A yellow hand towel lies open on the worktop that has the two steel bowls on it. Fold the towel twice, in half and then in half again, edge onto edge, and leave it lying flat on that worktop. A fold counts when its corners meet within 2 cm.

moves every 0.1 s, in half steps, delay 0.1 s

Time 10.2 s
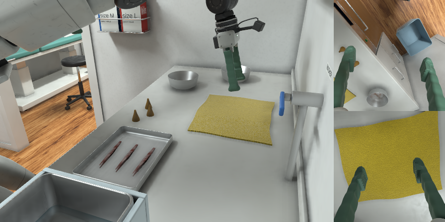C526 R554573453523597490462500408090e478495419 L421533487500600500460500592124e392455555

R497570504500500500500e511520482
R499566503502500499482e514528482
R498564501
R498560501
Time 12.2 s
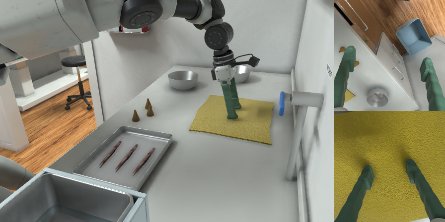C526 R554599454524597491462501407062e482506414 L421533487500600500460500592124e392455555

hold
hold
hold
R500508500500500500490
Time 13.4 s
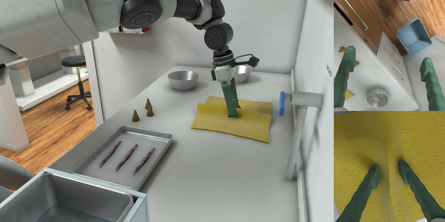C526 R554599454524597491462501407035e483506414 L420533487500600500460500592124e392455555

hold
R500508500500500500495
hold
R499508498500500500490
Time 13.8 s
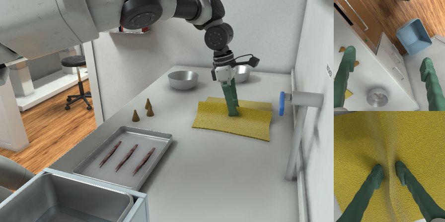C526 R554599454524597491462500407023e482506415 L420533487500600500460500592124e392455555

hold
R502506499501500502495
R502506499
R501506497500500500494
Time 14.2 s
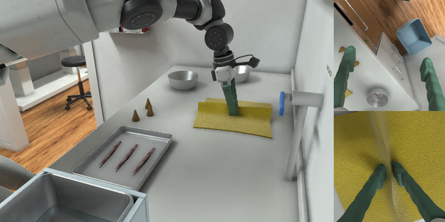C526 R554599454523597491462501407011e483507415 L420533487500600500460500592124e392455555

R499508498500500500495
hold
hold
hold
R500508500498500501490
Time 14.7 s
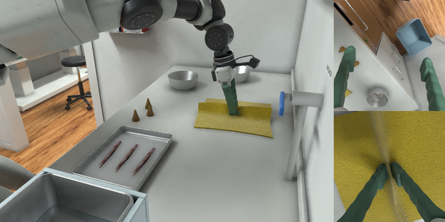C526 R554599454524597491462501407006e483507414 L420533487500600500460500592124e392455555

hold
hold
hold
R502508499500500500500
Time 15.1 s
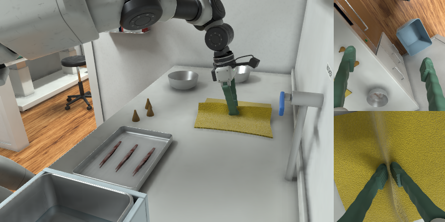C526 R554599454524597491462500407005e482507415 L420533487500600500460500592124e392455555

hold
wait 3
R503488507502502499500
R508472516504502500500
R512458525508500498500
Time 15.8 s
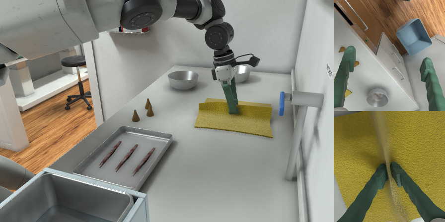C526 R555598455524597491462501408005e482507416 L421533487500600500460500592124e392455555

R512450530512500497500
R513444532513500494500
R512446530511500495500
R511454524509500496500
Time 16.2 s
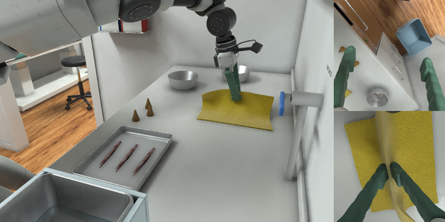C526 R557587461526596499462509408005e481502417 L421533487500600500460500592124e392455555

R508460518509500496500
R505476511
hold
R500500500
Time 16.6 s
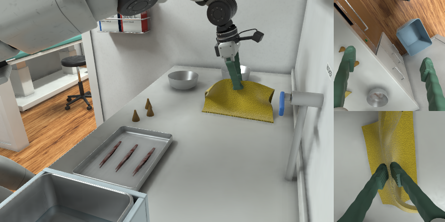C526 R559580464528596503462514409005e480499416 L421533487500600500460500592124e392455555

hold
hold
hold
hold
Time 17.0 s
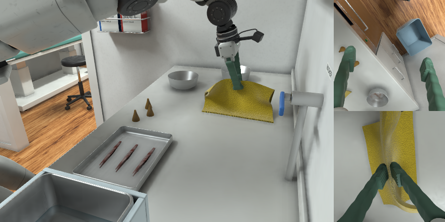C526 R559580464528596503462514409005e480499416 L421533487500600500460500592124e392455555

hold
hold
hold
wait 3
R502474490497500504500
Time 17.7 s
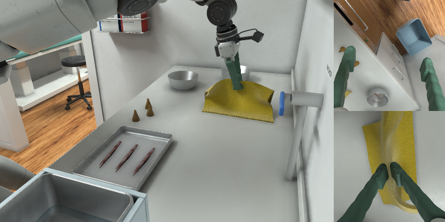C526 R559580464528596503462514409005e480499416 L421533487500600500460500592124e392455555

R502454477497500508500
R497460470504500505500
R491482467511500499500
R491490462516500497500
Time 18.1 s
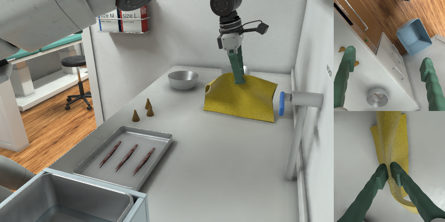C526 R558574459526597503462513409005e479496416 L421533488500600500460500592124e392455554

R492490464520500495500e517496375
R487496468526500494500e513510362
R486498469530500493500e506526352
R486498465533500491500e498542349
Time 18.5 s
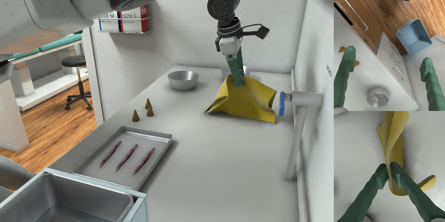C526 R556572452530594518462529412005e483494390 L421533487500600500460500592124e392455555

R483500450533502489500e484546348
R478502438530504488500e468544345
R471514428510504498500e472526398
R469528424485504509500e488498470
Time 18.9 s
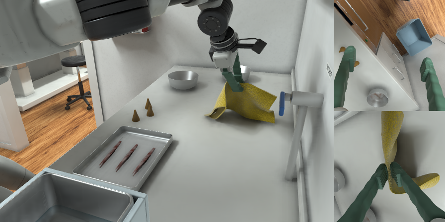C526 R552573441538586535464549421005e479503358 L421533487500600500460500592124e392455555

R471546428472504515500
R472556429474504514500
R475554432493504503500
R478548439513504490500
